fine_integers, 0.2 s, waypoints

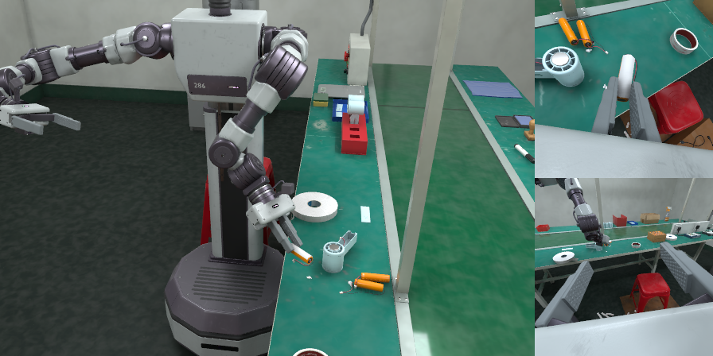R 503 -316 1071, 35 93 -7, 91 -32 27, 104. L 601 283 836, 51 60 -61, 76 -65 0, 18. Camera 1569 339 1562, -87 -11 -48, -13 99 1
50342,-31561,107059,-14197,-13113,-16104,10399,60052,28337,83554,-22941,-10599,-11305,1775

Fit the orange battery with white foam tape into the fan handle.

50363,-31536,107058,-14214,-13128,-16107,10400,58473,30125,84915,-24299,-8567,-11870,33
